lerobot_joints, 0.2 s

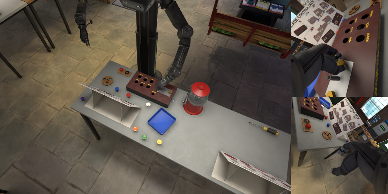R joints -12 63 -12 115 66 -45 -17, 397 -298 1013, 0 0 -100, 76 65 0, 50, tips 13 8 104, 20 71 106, 5 71 105, -8 34 56, -18 33 50. L joints 12 53 -34 62 108 -40 -78, 439 419 875, 1 -1 -100, -74 67 -2, 15, tips 16 -25 104, 20 -53 105, 3 -52 104, -8 -35 48, -18 -35 43. Torso joints 939. Base. Camera 1253 720 2090, -47 -25 -84, -47 88 0
{"right_j1.pos": -12.5, "right_j2.pos": 63.4, "right_j3.pos": -11.6, "right_j4.pos": 115.2, "right_j5.pos": 66.0, "right_j6.pos": -44.7, "right_j7.pos": -17.4, "right_grip.pos": 62, "right_thumb_x.pos": 12.6, "right_thumb_y.pos": 8.3, "right_thumb_z.pos": 104.1, "right_index_x.pos": 19.9, "right_index_y.pos": 70.5, "right_index_z.pos": 105.6, "right_middle_x.pos": 5.2, "right_middle_y.pos": 70.5, "right_middle_z.pos": 105.1, "right_ring_x.pos": -8.0, "right_ring_y.pos": 34.0, "right_ring_z.pos": 55.6, "right_little_x.pos": -18.0, "right_little_y.pos": 32.9, "right_little_z.pos": 50.0, "left_j1.pos": 11.6, "left_j2.pos": 53.4, "left_j3.pos": -34.2, "left_j4.pos": 62.1, "left_j5.pos": 107.6, "left_j6.pos": -40.3, "left_j7.pos": -77.6, "left_grip.pos": 19, "left_thumb_x.pos": 15.5, "left_thumb_y.pos": -24.6, "left_thumb_z.pos": 103.8, "left_index_x.pos": 19.8, "left_index_y.pos": -53.3, "left_index_z.pos": 105.1, "left_middle_x.pos": 3.3, "left_middle_y.pos": -52.0, "left_middle_z.pos": 104.4, "left_ring_x.pos": -8.0, "left_ring_y.pos": -34.5, "left_ring_z.pos": 48.2, "left_little_x.pos": -17.9, "left_little_y.pos": -34.6, "left_little_z.pos": 43.0, "t1.pos": 939.1, "forward.pos": 0.0, "left.pos": 0.0, "turn_left.pos": 0.0}

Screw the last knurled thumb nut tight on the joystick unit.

{"right_j1.pos": -12.4, "right_j2.pos": 63.4, "right_j3.pos": -11.7, "right_j4.pos": 115.2, "right_j5.pos": 66.0, "right_j6.pos": -44.8, "right_j7.pos": -17.4, "right_grip.pos": 62, "right_thumb_x.pos": 12.6, "right_thumb_y.pos": 7.4, "right_thumb_z.pos": 104.9, "right_index_x.pos": 19.8, "right_index_y.pos": 70.7, "right_index_z.pos": 105.6, "right_middle_x.pos": 5.2, "right_middle_y.pos": 70.3, "right_middle_z.pos": 104.9, "right_ring_x.pos": -8.0, "right_ring_y.pos": 34.0, "right_ring_z.pos": 55.7, "right_little_x.pos": -17.8, "right_little_y.pos": 32.9, "right_little_z.pos": 50.1, "left_j1.pos": 11.9, "left_j2.pos": 53.2, "left_j3.pos": -34.2, "left_j4.pos": 61.7, "left_j5.pos": 107.5, "left_j6.pos": -40.6, "left_j7.pos": -77.7, "left_grip.pos": 1, "left_thumb_x.pos": 13.5, "left_thumb_y.pos": -48.6, "left_thumb_z.pos": 94.3, "left_index_x.pos": 17.6, "left_index_y.pos": -39.8, "left_index_z.pos": 100.1, "left_middle_x.pos": 4.2, "left_middle_y.pos": -40.8, "left_middle_z.pos": 99.2, "left_ring_x.pos": -8.5, "left_ring_y.pos": -35.1, "left_ring_z.pos": 47.7, "left_little_x.pos": -17.9, "left_little_y.pos": -35.5, "left_little_z.pos": 43.0, "t1.pos": 939.2, "forward.pos": 0.0, "left.pos": -0.1, "turn_left.pos": 0.0}
